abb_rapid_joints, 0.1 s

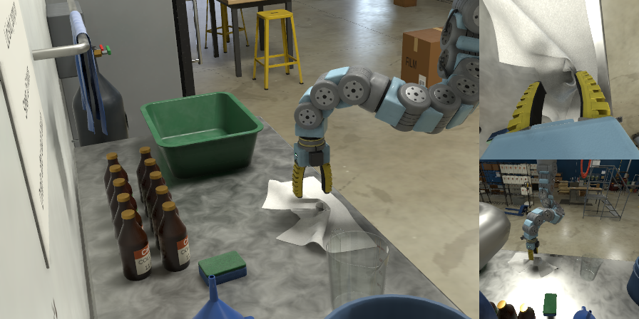R joints -45 5 -30 27 -66 -38 60, 330 397 60, 0 0 -100, -53 -85 0, 57. Torso joints 432. Base. Camera -554 1423 783, 68 -60 -42, -68 -73 -7
MoveAbsJ [-45.4,4.8,-30.0,27.1,-65.6,-37.6,60.2], vmax, fine, tool0;
g_MoveTo 57.1;
Set_torso [431.7];
Set_base [0.0,0.0,0.0];

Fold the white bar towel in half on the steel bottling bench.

MoveAbsJ [-36.5,6.5,-29.3,24.2,-60.9,-37.7,65.8], vmax, fine, tool0;
g_MoveTo 64.0;
Set_base [-0.1,0.0,0.0];
